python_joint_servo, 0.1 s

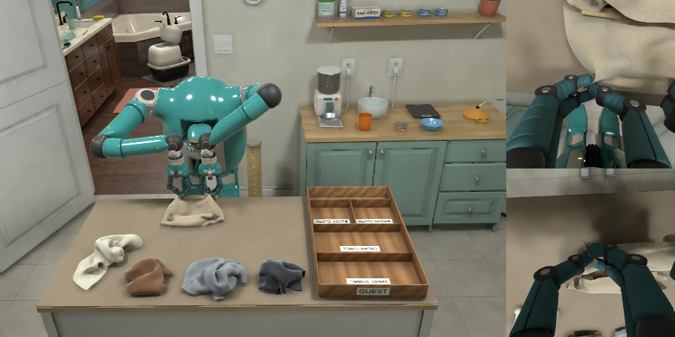R joints 84 45 -64 119 79 -96 0, 378 -69 872, 0 0 -100, 0 100 0, 0, tips 0 -4 142, 12 6 144, -12 7 145. L joints 126 45 -113 120 -82 54 6, 371 60 870, 0 0 -100, 6 -100 0, 0, tips 0 4 142, 12 -6 145, -12 -2 143. Torso joints 445. Base. Camera 1991 280 1878, -87 -3 -48, -1 100 -3
right.servo_j([1.459, 0.785, -1.109, 2.083, 1.381, -1.680, -0.008])
right.gripper.move(0.000)
right.move_thumb(0.000, -0.004, 0.142)
right.move_index(0.012, 0.006, 0.144)
right.move_middle(-0.012, 0.007, 0.145)
left.servo_j([2.201, 0.778, -1.970, 2.092, -1.426, 0.935, 0.104])
left.gripper.move(0.000)
left.move_thumb(0.000, 0.004, 0.142)
left.move_index(0.012, -0.006, 0.145)
left.move_middle(-0.012, -0.002, 0.143)
torso.move(0.445)
base.move(0.000, 0.000, 0.000)

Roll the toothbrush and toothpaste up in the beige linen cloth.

right.servo_j([1.489, 0.794, -1.109, 2.060, 1.409, -1.676, -0.027])
right.move_thumb(0.000, 0.010, 0.133)
right.move_index(0.012, -0.006, 0.138)
right.move_middle(-0.012, -0.007, 0.138)
left.servo_j([2.209, 0.793, -1.955, 2.071, -1.392, 0.956, 0.055])
left.move_thumb(0.000, -0.012, 0.133)
left.move_index(0.012, 0.009, 0.138)
left.move_middle(-0.012, 0.008, 0.138)
